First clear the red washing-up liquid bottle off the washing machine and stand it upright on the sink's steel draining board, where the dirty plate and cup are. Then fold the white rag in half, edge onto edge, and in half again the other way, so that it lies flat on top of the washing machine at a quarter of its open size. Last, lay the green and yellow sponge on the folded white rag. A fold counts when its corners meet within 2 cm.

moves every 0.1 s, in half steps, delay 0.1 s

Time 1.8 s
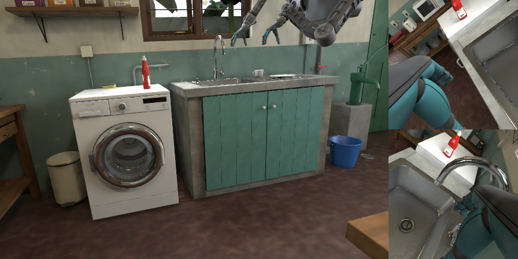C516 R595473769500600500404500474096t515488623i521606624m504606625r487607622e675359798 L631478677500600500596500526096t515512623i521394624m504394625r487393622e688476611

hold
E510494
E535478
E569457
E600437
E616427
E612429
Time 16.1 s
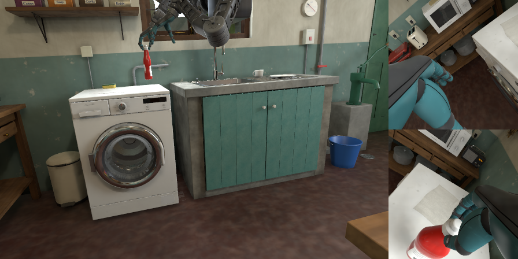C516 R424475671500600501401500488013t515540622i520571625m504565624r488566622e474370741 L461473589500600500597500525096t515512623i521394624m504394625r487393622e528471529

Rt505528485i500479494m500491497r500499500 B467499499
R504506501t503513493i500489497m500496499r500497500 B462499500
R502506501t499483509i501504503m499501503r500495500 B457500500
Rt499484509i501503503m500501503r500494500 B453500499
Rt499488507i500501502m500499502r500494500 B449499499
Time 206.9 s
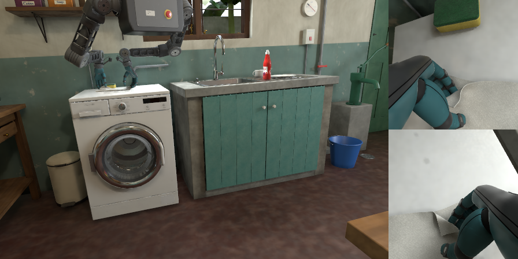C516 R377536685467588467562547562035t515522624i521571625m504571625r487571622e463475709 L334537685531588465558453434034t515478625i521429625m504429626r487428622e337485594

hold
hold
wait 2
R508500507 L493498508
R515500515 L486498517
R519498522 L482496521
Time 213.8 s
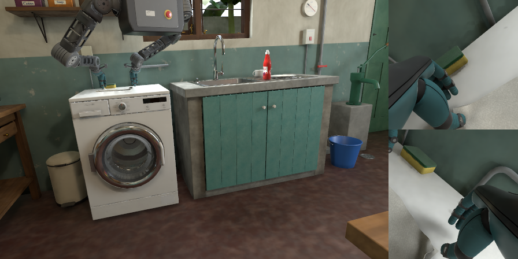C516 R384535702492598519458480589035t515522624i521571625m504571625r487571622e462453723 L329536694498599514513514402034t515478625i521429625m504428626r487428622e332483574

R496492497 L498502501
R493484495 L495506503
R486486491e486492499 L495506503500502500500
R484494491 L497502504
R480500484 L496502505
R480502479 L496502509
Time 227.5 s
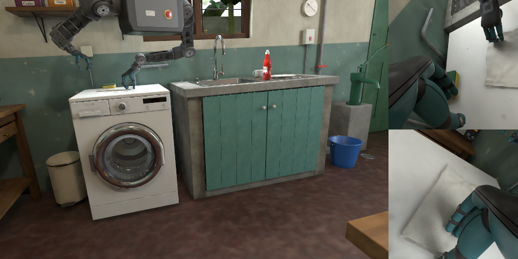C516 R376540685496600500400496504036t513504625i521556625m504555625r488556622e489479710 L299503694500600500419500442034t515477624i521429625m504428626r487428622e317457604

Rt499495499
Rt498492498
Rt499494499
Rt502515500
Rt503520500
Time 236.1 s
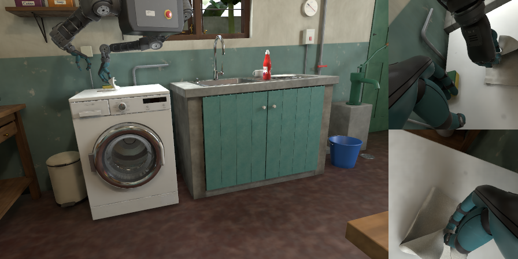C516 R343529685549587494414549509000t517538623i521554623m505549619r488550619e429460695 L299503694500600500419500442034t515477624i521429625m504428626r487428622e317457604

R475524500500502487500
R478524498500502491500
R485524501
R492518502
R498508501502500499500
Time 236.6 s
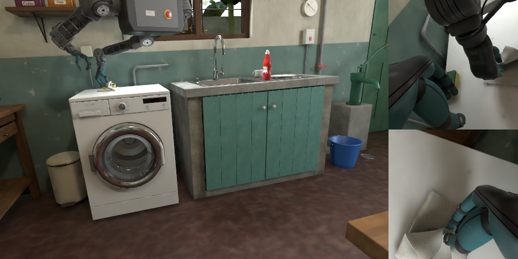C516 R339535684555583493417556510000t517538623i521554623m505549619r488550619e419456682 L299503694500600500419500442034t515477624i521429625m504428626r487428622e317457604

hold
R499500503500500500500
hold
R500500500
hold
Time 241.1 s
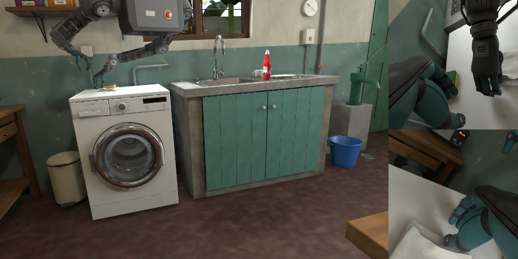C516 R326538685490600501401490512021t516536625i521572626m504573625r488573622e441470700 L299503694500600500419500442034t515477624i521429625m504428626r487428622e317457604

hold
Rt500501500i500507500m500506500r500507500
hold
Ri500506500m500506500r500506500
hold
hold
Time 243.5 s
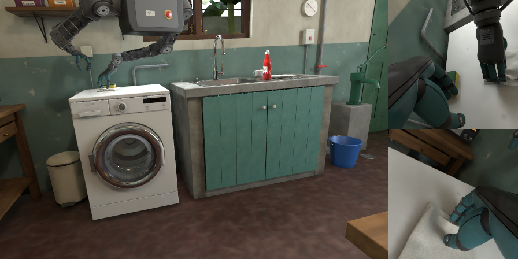C516 R337538682498600500400498508028t516537625i521580626m504580626r488581622e448471705 L299503694500600500419500442034t515477624i521429625m504428626r487428622e317457604

R500500500
hold
hold
R500502500
R501502502
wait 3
Rt501506499i501494501m499495501r499493500
Ri502496501m499494500r497496502
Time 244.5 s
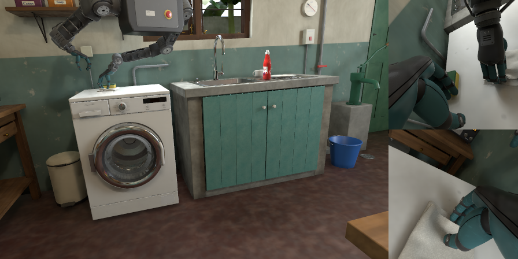C516 R337539682498600500400498508027t516538625i521580626m504580626r488580622e448471705 L299503694500600500419500442034t515477624i521429625m504428626r487428622e317457604

Ri502496501m499493500r497496502
Ri501495500m500493499r499496501
Ri500494500m500493499r500494500
Ri500494500m500493499r501494500
Ri500494500m500493499r501494500
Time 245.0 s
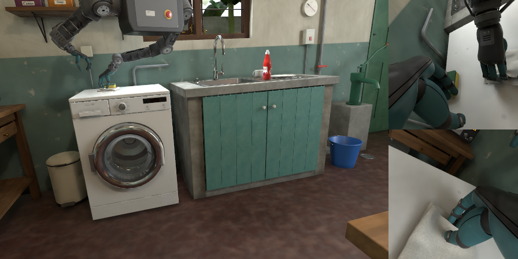C516 R337539682498600500400498508012t517543624i523571627m503569625r485572624e448471705 L299503694500600500419500442034t515477624i521429625m504428626r487428622e317457604

Ri499494500m501493499r501494500
Ri499493499m501493499r501493499
Ri499492498m501493498r501493499
Ri499492498m500493498r501493499
Ri499493499m500493498r501493499
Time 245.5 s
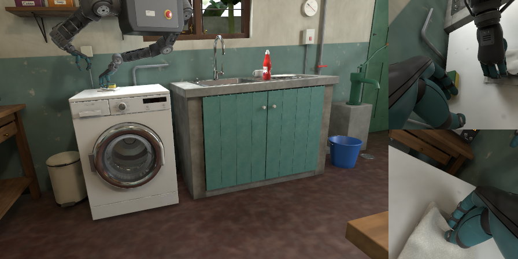C516 R337539682498600500400498508000t517543624i522560625m504557623r487561623e448471705 L299503694500600500419500442034t515477624i521429625m504428626r487428622e317457604

Ri500494499m500493498
Ri500493498m500494498r500497499
Rt500501499i500493497
Ri499494498
hold
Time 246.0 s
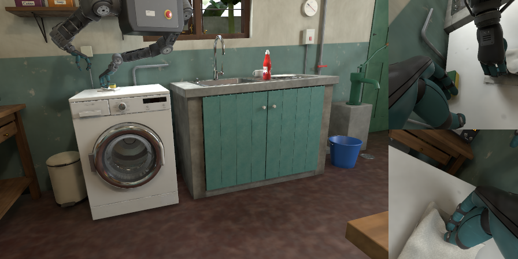C516 R337539682498600500400498508000t517540624i521554624m504549621r487555622e448471705 L299503694500600500419500442034t515477624i521429625m504428626r487428622e317457604

hold
R497494499
R497486499
R496482500
R496484500
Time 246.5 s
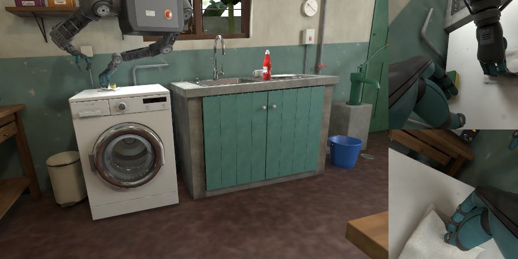C516 R337537682498600500400498508000t517540624i521553624m504548620r487555622e448470705 L299503694500600500419500442034t515477624i521429625m504428626r487428622e317457604

R493486499
R490490499
R488494499
R486496499
R485500497
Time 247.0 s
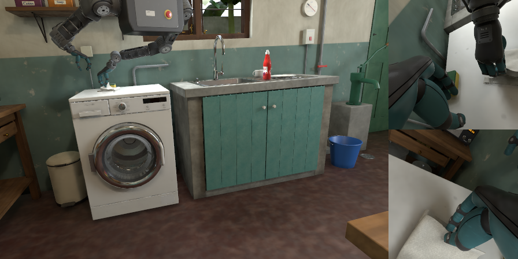C516 R334534682498600500400498508000t517539624i521553624m504548620r487555622e446469704 L299503694500600500419500442034t515477624i521429625m504428626r487428622e317457604

R486504499
R488510499
R490512499
hold
R498504501
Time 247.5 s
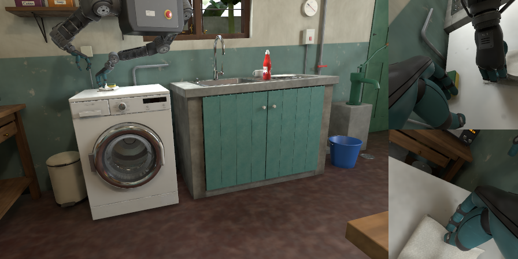C516 R332536682498600500400498508000t517539624i521553624m504548620r487555622e443469702 L299503694500600500419500442034t515477624i521429625m504428626r487428622e317457604

R498500501501500502500e497494504
hold
hold
hold
R497502499
R492502502
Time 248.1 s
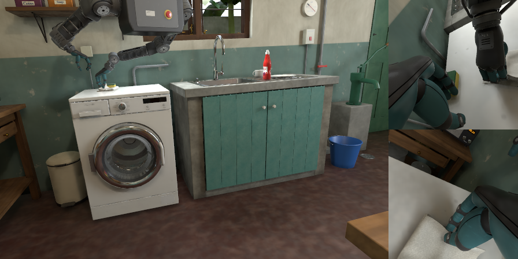C516 R331536682498600501400498508000t517539624i521553624m504548620r487555622e442468702 L299503694500600500419500442034t515477624i521429625m504428626r487428622e317457604

R489502501
R492502502
R494506501
R496508502
hold
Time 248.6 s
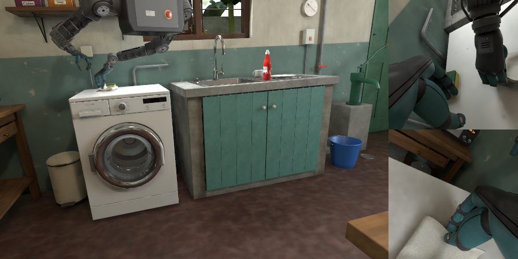C516 R329537682498600500400498508000t517539624i521553624m504548620r487555622e441468701 L299503694500600500419500442034t515477624i521429625m504428626r487428622e317457604

hold
hold
Rt500498500i500504500m500507502r501505500
Rm501505501
Ri499504500m501506501
Ri500504500m500506501r501504499
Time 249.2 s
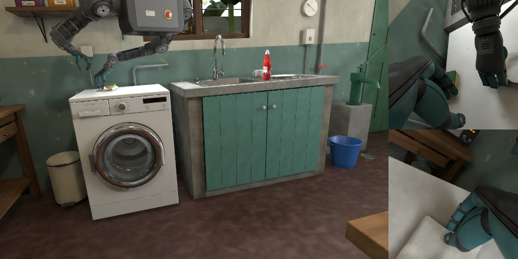C516 R329538682498600500400498508003t517538624i520557624m505554622r488560622e441468701 L299503694500600500419500442034t515477624i521429625m504428626r487428622e317457604

Ri500504500m500506501r500505499
Ri500505500m500507501r500505500
Ri500506501m500507502r500507501
Ri500507501m500507502r500507501
Ri500507501m499507502r500507501
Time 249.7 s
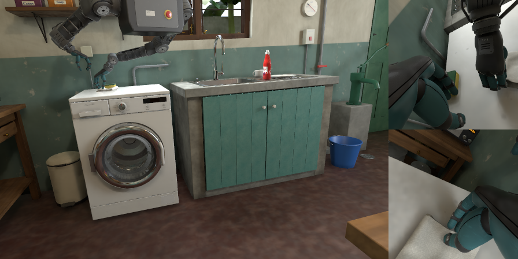C516 R329538682498600500400498508013t517538624i520565625m505565624r489569622e441468701 L299503694500600500419500442034t515477624i521429625m504428626r487428622e317457604

Ri500506501m499507501r499507500
Ri500507500m500507500r499506500
Ri500506500m500506500r499506500
Ri500506500m500507500r500506500
R498502501499500503500i501506500m500507500
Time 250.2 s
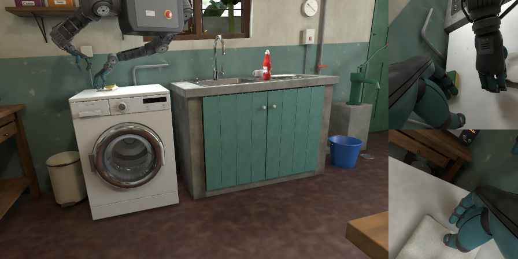C516 R329538682498600500400498508023t517537624i520575626m504576625r487579622e441468701 L299503694500600500419500442034t515477624i521429625m504428626r487428622e317457604

R497502499499500507500
R496504502500500509500m500502500
R493504504502500508500i500501500
R488504507500500504500
R482504505499500503500
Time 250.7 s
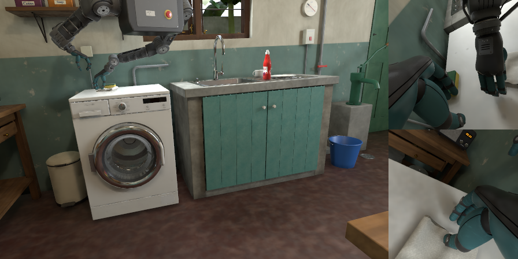C516 R327539683492600501401492508028t517537624i521580625m504581625r488581622e441470700 L299503694500600500419500442034t515477624i521429625m504428626r487428622e317457604

hold
hold
hold
hold
hold
R504476498
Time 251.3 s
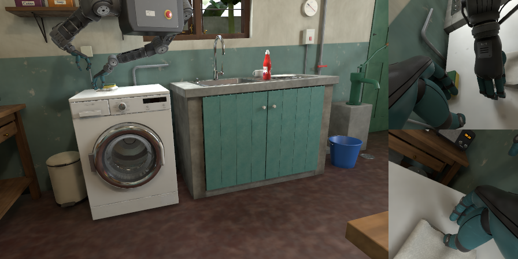C516 R326539683491600500401491508028t517537624i521580625m504581625r488581622e440470699 L299503694500600500419500442034t515477624i521429625m504428626r487428622e317457604

R512456496
R520452491
R534468486502500499500
R547480482
R556488481
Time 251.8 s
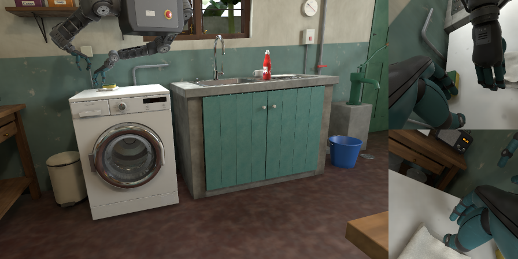C516 R331530681491600501401491508028t517537624i521580625m504581625r488581622e447469705 L299503694500600500419500442034t515477624i521429625m504428626r487428622e317457604

R559492482e546506525
R558494478
R559498479
R560502481
R560506486
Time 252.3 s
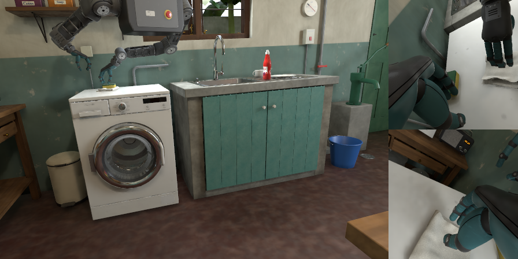C516 R346528676491600501401491508028t517537624i521580625m504581625r488581622e459472710 L299503694500600500419500442034t515477624i521429625m504428626r487428622e317457604

R554510487
R534508491
R512502496
hold
hold
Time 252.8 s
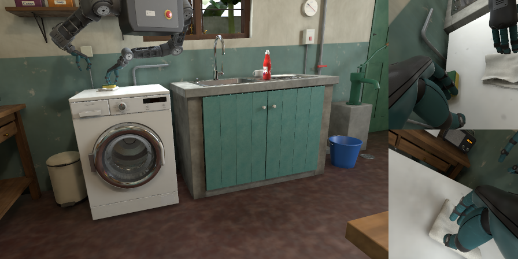C516 R355530674491600501401491508028t517537624i521580625m504580625r488581622e465473711 L299503694500600500419500442034t515477624i521429625m504428626r487428622e317457604

R492500498499498503500t499487501i500496500m500495500r500496500
R484500495499496503500t498468500i500508500m500507500r500507500
R478502493499494503500t499465500i500515500m500515500r500515500
R478502494500494504500
R481502494500494504500t500489499e485494497
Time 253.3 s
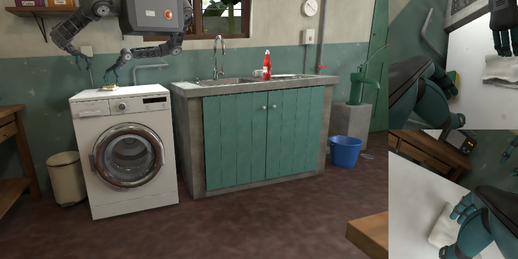C516 R352530673490599500401490505069t515506625i521590626m504590625r488591622e463473710 L299503694500600500419500442034t515477624i521429625m504428626r487428622e317457604

R482502496499494503500
R480500497499494503500
R482502496500496504500
R486502494500496504500
R487504498500494504500
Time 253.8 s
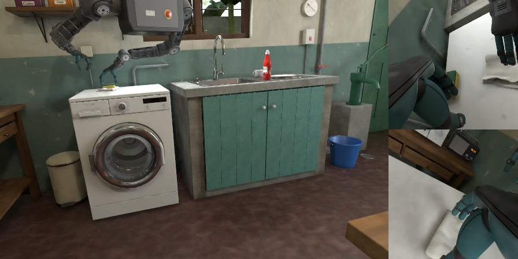C516 R347530671486599500401486500079t515500624i521594626m504594625r488595622e460473710 L299503694500600500419500442034t515477624i521429625m504428626r487428622e317457604

R486502499
R487504498499496503500
R489510497499498503500
R490516499
R490518499
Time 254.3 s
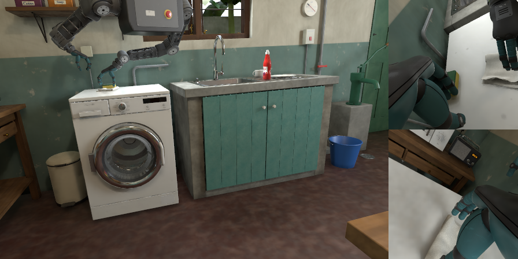C516 R344532671484599499401484497079t515500624i521594626m504594625r488595622e458473708 L299503694500600500419500442034t515477624i521429625m504428626r487428622e317457604

R488516499501500502500
R489514501
R489514501
R489514501499500498500
R488514499499500494500
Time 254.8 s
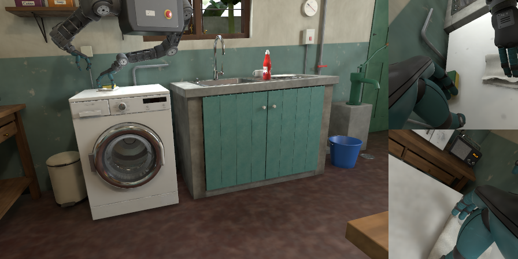C516 R341536671483599499401483497079t515500624i521594626m504594625r488595622e455474706 L299503694500600500419500442034t515477624i521429625m504428626r487428622e317457604

R489512501500500491500
R493510499501500488500
R496510502501500486500
R497510499501500486500
R497508499501500486500
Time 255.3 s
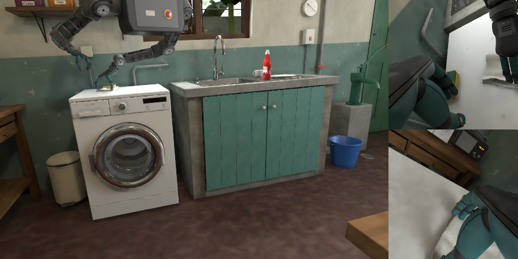C516 R339539671493600499400493497079t515500624i521594626m504594625r488595622e449472704 L299503694500600500419500442034t515477624i521429625m504428626r487428622e317457604

R497504499501502488500
R500502500501500493500
R500502500
R502502499499500498500
hold
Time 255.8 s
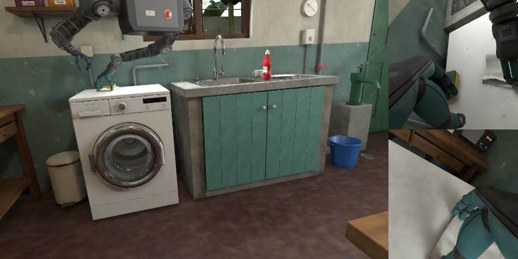C516 R339539671500600500400500497080t515499624i521594626m504594625r488595622e446470704 L299503694500600500419500442034t515477624i521429625m504428626r487428622e317457604

hold
R502504499m500500501
R503506501
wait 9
Rm500501501
hold
hold
hold
hold
hold
hold
hold
R502492499t500505501i500499500m500499500r500494500e495490507
R500476500t500510501i500495501m500498500
R498468501t500515501i500493501m500496500r500496500
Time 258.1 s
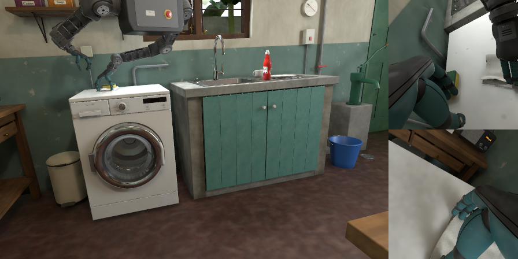C516 R340538671500600500400500497077t515502625i521593626m504594626r488591622e446469705 L299503694500600500419500442034t515477624i521429625m504428626r487428622e317457604

R498470501t500513500i500493501m500496500r500499500
R501478502500502500500t500492499i500503499m500500499r500503500
R502484504499502503500t500488499i500505499m500501500
R502488508500504504500r500503500
R505492513498506505500
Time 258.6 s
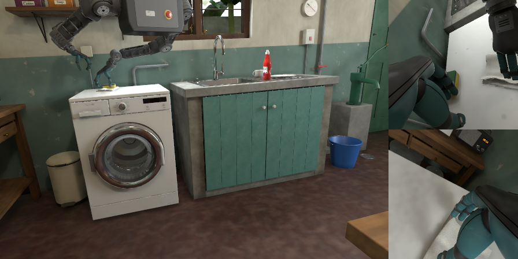C516 R339532672499600499400499498073t515504625i521592626m504592625r488592622e447468707 L299503694500600500419500442034t515477624i521429625m504428626r487428622e317457604

R510492519498506505500
R513494525498506505500
R514494531498506505500
R514494534497506506500
R514496535497506506500
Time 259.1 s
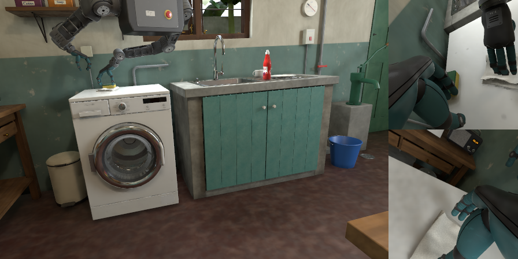C516 R342530678494600498400494503075t515502624i521592626m504592626r488593622e454468710 L299503694500600500419500442034t515477624i521429625m504428626r487428622e317457604

R513498536498506505500
R512498535498506505500
R511498533498506505500
R509500529498506505500
R503502523498504505500
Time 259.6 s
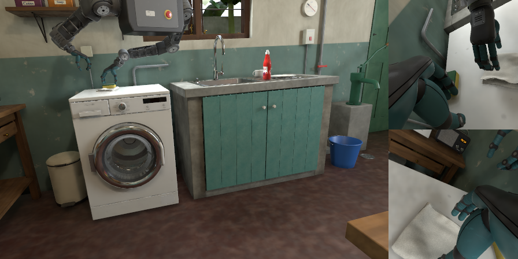C516 R345529686489599497401489509075t515502624i521592626m504592626r488593622e461469713 L299503694500600500419500442034t515477624i521429625m504428626r487428622e317457604

R499510519496502505500e509498504
R498520517494502506500
R495524512
R493528504496500502500
R487526498499498498500
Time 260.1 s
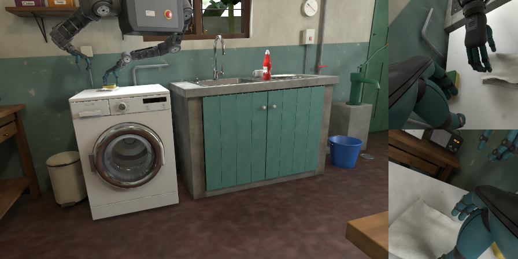C516 R345533691485599494402485511075t515502624i521592626m504592626r488593622e462470713 L299503694500600500419500442034t515477624i521429625m504428626r487428622e317457604

R484528500499500494500
R487522500499500489500
R492516502499500485500
R496510502499500482500
R498510501499500482500
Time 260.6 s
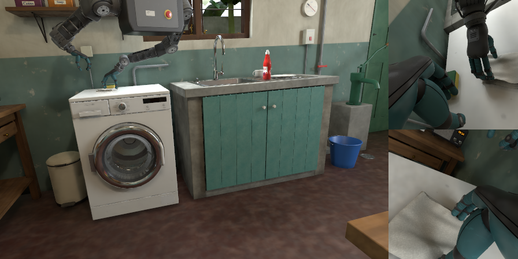C516 R342539691493599492401494511076t515501624i521592626m504592626r488593622e454469710 L299503694500600500419500442034t515477624i521429625m504428626r487428622e317457604

R499506498499500489500
hold
Rm500501500
hold
hold
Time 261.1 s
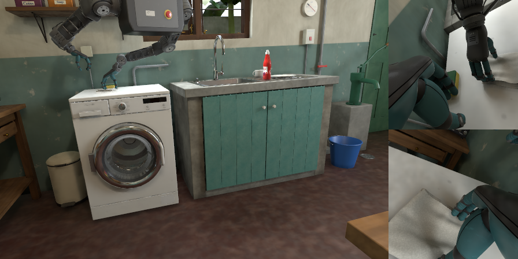C516 R342539691499600492401500511076t515501624i521592626m504592625r488593622e452468710 L299503694500600500419500442034t515477624i521429625m504428626r487428622e317457604

Rm500501501
hold
hold
hold
hold
hold
hold
Rm499501501
hold
hold
hold
hold
Rm500502501
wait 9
Rm500502500
hold
hold
hold
Rm500502501
hold
hold
R502468499e499480514
R504434498
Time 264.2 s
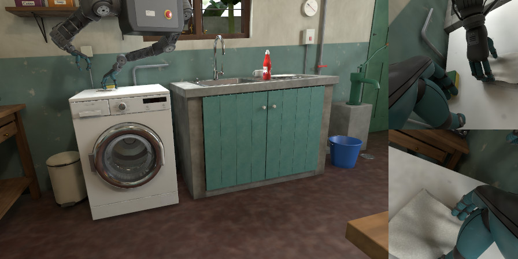C516 R342538690499600492401500511077t515501624i521592626m504594626r488593622e453467711 L299503694500600500419500442034t515477624i521429625m504428626r487428622e317457604

R510422501502502499500m501500500
R524440503504504500500m500498500
R551458502508506502500m500498499
R575468505509506504500
R587478505509506504500
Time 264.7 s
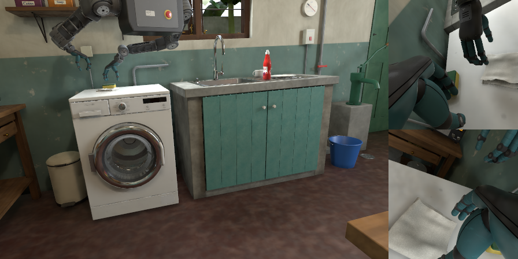C516 R352523691497600497401498515076t515501624i521592626m504592625r488593622e463462718 L299503694500600500419500442034t515477624i521429625m504428626r487428622e317457604

R586482504508508502500e577494525
R583488498505508502500
R584488496501506502500
R584492496499506503500
R583492498501508502500
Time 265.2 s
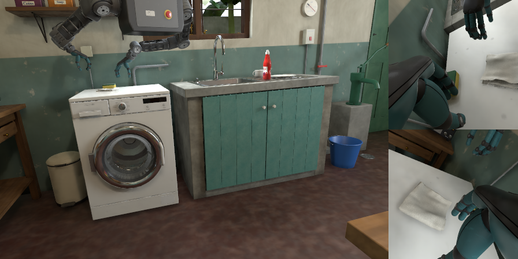C516 R373519691494600501402494521076t515501624i521592626m504592625r488593622e483462722 L299503694500600500419500442034t515477624i521429625m504428626r487428622e317457604

R582494501501508502500
R578494501500506500500
R551496502500504500500
hold
hold
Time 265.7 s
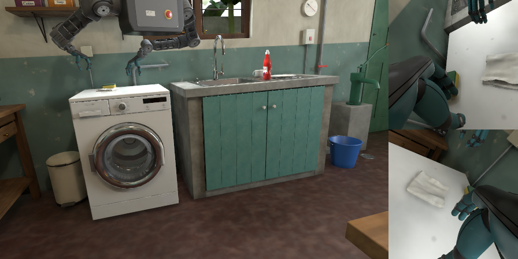C516 R389518691493600502404493526076t515501624i521592626m504592625r488593622e498460722 L299503694500600500419500442034t515477624i521429625m504428626r487428622e317457604

hold
hold
hold
L534506491t500512500i500488500m500489500r500488500
L567512482500498500500t500524500i500476500m500477500r500480501e494524446
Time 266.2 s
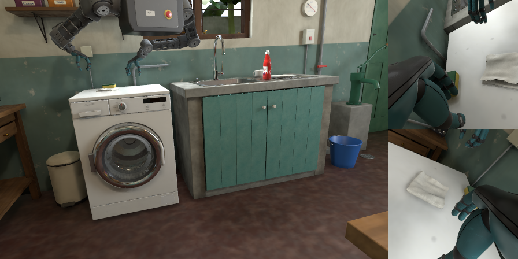C516 R388518691493600502404493526076t515501624i521592626m504592625r488593622e498460722 L301503693500600500419500442039t515480625i521426625m504426626r487426622e317458602

L583520478498496501500t500529499i500470499m500470499r500476500
L575520483500496500500t500521499m500479499r500481499
L568524486499496498500t500511498i500491499r500487499
L565528486499496498500t500504499m500497500r500493499
L561534483
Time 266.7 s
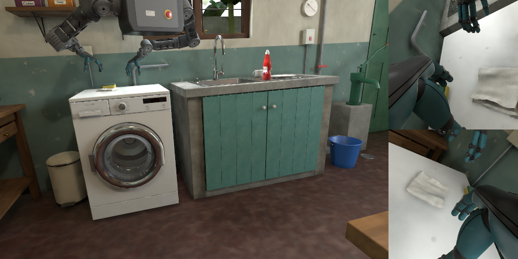C516 R388518691493600502404493526076t515501624i521592626m504592625r488593622e498460722 L320509689500600499421500439096t515510623i521396625m504396625r487397622e317464590

L558536485502496499500t500501500
L551536486r500499500
L545538487500496500500
L539540488
L535542488500496500500
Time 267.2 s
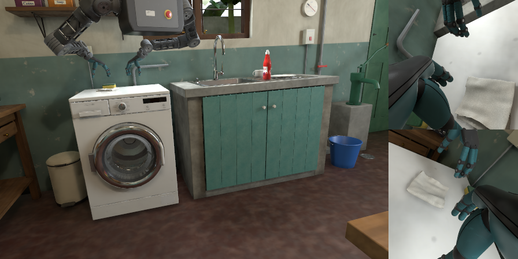C516 R388518691493600502404493526076t515501624i521592626m504592625r488593622e498460722 L333519685500600500423500436096t515511623i521396625m504396625r487395621e320469584

L529548487
L522552486
L517558489
L513560491
L508546493
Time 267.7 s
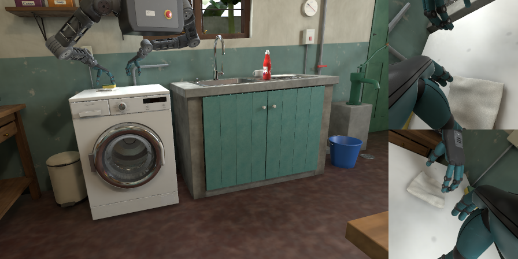C516 R388518691493600502404493526076t515501624i521592626m504592625r488593622e498460722 L338533682500600500424500435096t515511623i521396625m504396625r487395621e323474581

L503528496
L498518501
L498516501
L500516500
L497514499
